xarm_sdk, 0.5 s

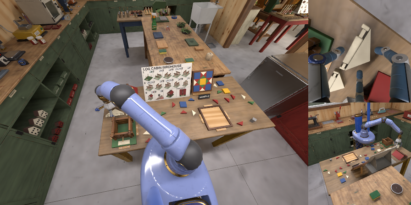R 480 407 35, 0 0 -100, 100 2 0, 83, tips 0 -50 147, 43 25 147, -42 25 147. Base. Head -8 55. Camera 12 141 770, 57 -8 -82, -14 -99 0
arm.set_servo_cartesian([479.6, 406.6, 34.6, -179.9, 0.0, 90.9])
arm.set_gripper_position(494)
arm.move_thumb(0.0, -49.6, 146.6)
arm.move_index(42.5, 24.7, 146.6)
arm.move_middle(-42.4, 24.6, 146.6)
base.move(0.0, 0.0, 0.0)
head.move(-8.0, 55.0)

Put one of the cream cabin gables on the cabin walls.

arm.set_servo_cartesian([479.3, 406.6, 15.1, -179.9, -0.1, 90.9])
arm.set_gripper_position(495)
arm.move_thumb(0.0, -49.3, 146.6)
arm.move_index(42.9, 24.8, 146.7)
arm.move_middle(-42.7, 24.9, 146.6)
head.move(-8.1, 55.0)
